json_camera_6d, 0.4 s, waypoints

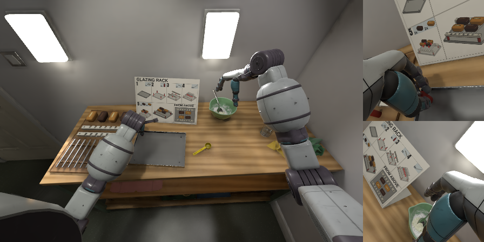R 239 -134 733, 0 68 73, -43 -66 61, 119, tips 21 -14 152, 30 130 154, 6 130 155. L -249 65 858, -2 67 75, 44 68 -59, 6, tips 22 -46 153, 34 -72 154, 8 -73 154. Base. Camera 726, 0 -68 -73
{"right": {"position": [0.239, -0.134, 0.733], "rotation": [-0.905, 0.309, -0.292, -0.426, -0.664, 0.615], "gripper": 0.119, "thumb": [0.021, -0.014, 0.152], "index": [0.030, 0.130, 0.154], "middle": [0.006, 0.130, 0.155]}, "left": {"position": [-0.249, 0.065, 0.858], "rotation": [0.898, -0.316, 0.307, 0.440, 0.676, -0.592], "gripper": 0.006, "thumb": [0.022, -0.046, 0.153], "index": [0.034, -0.072, 0.154], "middle": [0.008, -0.073, 0.154]}, "base": [0.000, 0.000, 0.000]}

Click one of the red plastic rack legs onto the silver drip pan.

{"right": {"position": [0.239, -0.134, 0.734], "rotation": [-0.905, 0.309, -0.293, -0.426, -0.664, 0.615], "gripper": 0.119, "thumb": [0.021, -0.013, 0.152], "index": [0.030, 0.130, 0.154], "middle": [0.006, 0.130, 0.155]}, "left": {"position": [-0.248, 0.065, 0.861], "rotation": [0.898, -0.316, 0.307, 0.440, 0.675, -0.593], "gripper": 0.000, "thumb": [0.023, -0.061, 0.147], "index": [0.032, -0.064, 0.151], "middle": [0.008, -0.065, 0.150]}, "base": [0.000, 0.000, 0.000]}
